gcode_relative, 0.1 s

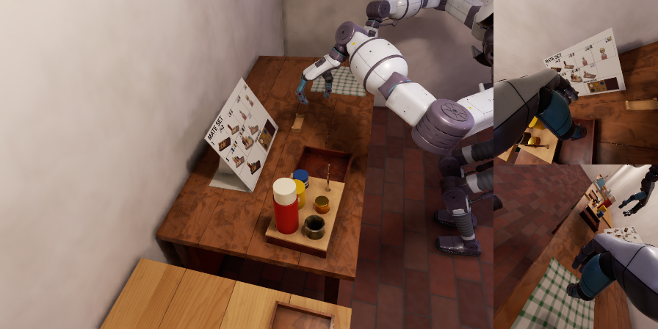R 634 -240 133, 26 0 -97, 3 100 1, 38, tips 22 28 154, 30 87 155, 6 87 155. L 773 286 273, 0 1 -100, -89 -45 0, 64, tips 22 -16 153, 30 -100 155, 5 -100 155. Base. Camera 572 1423 1027, 31 -66 -69, -94 -31 -13

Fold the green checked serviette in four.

T1 G91 G1 X-3.2 Y-12.0 Z-12.2 A-0.1 B3.4 C-0.1 S38.1
T2 G91 G1 X-0.3 Y-23.3 Z-8.1 A0.0 B0.0 C-3.5 S64.0
